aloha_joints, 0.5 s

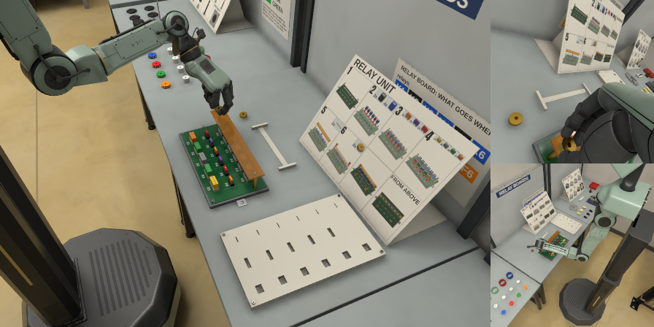R joints -17 3 92 -36 -86 76, 547 20 91, 1 0 -100, 50 -87 0, 16, tips 19 38 148, 31 73 151, 8 73 150, -13 52 68. Torso joints 813. Base. Camera 228 -876 784, 30 64 -71, 91 -42 -1
[-0.291, 0.057, 1.613, -0.627, -1.506, 1.333, 0.14, 0.019, 0.038, 0.148, 0.031, 0.073, 0.151, 0.008, 0.073, 0.150, -0.013, 0.052, 0.068, 0.813, 0.000, 0.000, 0.000]

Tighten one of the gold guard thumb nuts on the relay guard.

[-0.290, 0.297, 1.299, -0.580, -1.888, 1.978, 0.01, 0.022, 0.053, 0.144, 0.029, 0.063, 0.148, 0.007, 0.067, 0.147, -0.013, 0.052, 0.068, 0.813, 0.000, 0.000, 0.000]
